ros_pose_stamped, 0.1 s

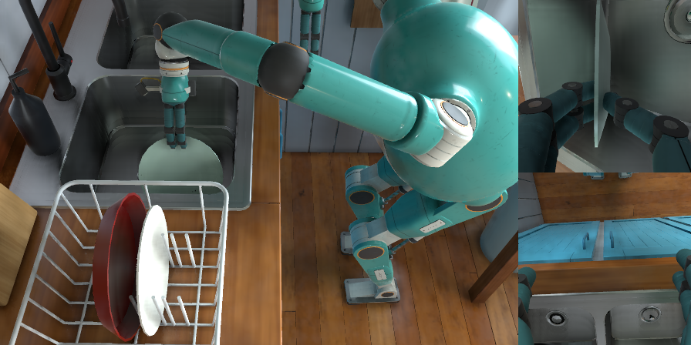R 321 -62 1056, 0 0 -100, 0 100 0, 126, tips 0 -75 146, 12 74 147, -12 74 147. L 603 154 942, 0 50 -87, 1 -87 -50, 0, tips 0 6 144, 12 -9 146, -12 -9 146. Camera 411 857 1775, 1 -60 -80, -100 -2 0
right_pose: {position: {x: 0.3208, y: -0.0619, z: 1.0559}, orientation: {x: -0.001, y: -1.000, z: 0.000, w: 0.000}}
right_gripper: {position: 0.1261}
right_thumb: {thumb_x: 0.0000, thumb_y: -0.0749, thumb_z: 0.1456}
right_index: {index_x: 0.0115, index_y: 0.0736, index_z: 0.1467}
right_middle: {middle_x: -0.0115, middle_y: 0.0736, middle_z: 0.1467}
left_pose: {position: {x: 0.6029, y: 0.1539, z: 0.9423}, orientation: {x: -0.966, y: -0.003, z: -0.002, w: 0.259}}
left_gripper: {position: 0.0000}
left_thumb: {thumb_x: 0.0000, thumb_y: 0.0056, thumb_z: 0.1441}
left_index: {index_x: 0.0115, index_y: -0.0093, index_z: 0.1462}
left_middle: {middle_x: -0.0115, middle_y: -0.0087, middle_z: 0.1461}

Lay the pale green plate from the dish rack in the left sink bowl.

right_pose: {position: {x: 0.3204, y: -0.0619, z: 1.0564}, orientation: {x: -0.001, y: -1.000, z: 0.000, w: 0.000}}
left_pose: {position: {x: 0.6019, y: 0.1549, z: 0.9323}, orientation: {x: -0.965, y: 0.000, z: -0.003, w: 0.262}}
left_thumb: {thumb_x: 0.0000, thumb_y: -0.0143, thumb_z: 0.1331}
left_index: {index_x: 0.0115, index_y: 0.0106, index_z: 0.1353}
left_middle: {middle_x: -0.0115, middle_y: 0.0095, middle_z: 0.1369}
